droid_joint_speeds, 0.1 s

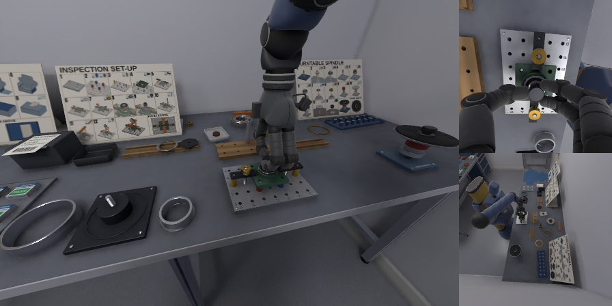R joints 152 36 -112 134 -66 50 -1, 448 -123 73, -8 -1 -100, -98 -17 8, 15, tips 0 -21 158, 15 17 160, -15 17 160. Torso joints 281. Base. Head -3 34. Camera 142 -9 316, 83 -4 -56, -5 -100 0

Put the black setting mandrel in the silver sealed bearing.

[-0.02, 0.00, 0.00, 0.01, 0.01, -0.03, 0.01, 1.00, 0.000, 0.000, 0.000, 0.000, 0.000, 0.000, 0.000, 0.000, 0.000, 0.000, 0.000, 0.000, 0.00, 0.00, 0.00]
